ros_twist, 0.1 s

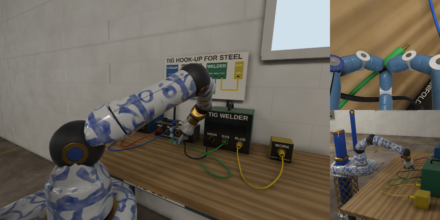R 604 -48 918, 7 58 -81, 92 28 28, 9, tips 0 -10 134, 10 6 130, -12 8 133. Base. Camera -198 -313 1216, 92 37 -15, 38 -93 2

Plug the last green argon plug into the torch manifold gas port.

twist: {linear: {x: 0.058, y: 0.066, z: 0.021}, angular: {x: 0.05, y: 0.02, z: -1.15}}
gripper: {position: 0.000}
thumb: {thumb_x: 0.000, thumb_y: 0.000, thumb_z: 0.000}
index: {index_x: 0.000, index_y: 0.000, index_z: 0.000}
middle: {middle_x: 0.000, middle_y: 0.000, middle_z: 0.000}
cmd_vel: {linear: {x: 0.000, y: 0.000}, angular: {z: 0.00}}
